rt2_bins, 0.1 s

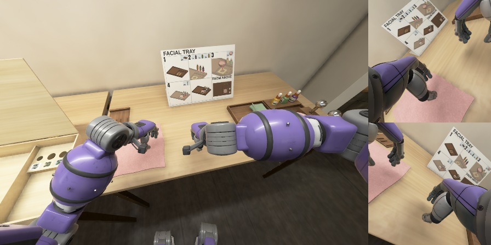R 414 -34 81, 0 0 -100, 97 24 0, 38, tips 15 20 124, 21 74 125, 4 73 125, -13 74 122. L 415 152 79, 0 0 -100, -97 25 0, 38, tips 15 -20 124, 21 -73 125, 4 -74 125, -12 -74 122. Base. Head 3 51. Camera 159 5 520, 63 3 -77, 5 -100 0

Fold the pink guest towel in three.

0 128 128 128 128 128 128 154 128 128 128 128 128 128 128 128 128 128 128 128 128 128 128 128 128 128 153 128 128 128 128 128 128 128 128 128 128 128 128 119 136 138 128 128
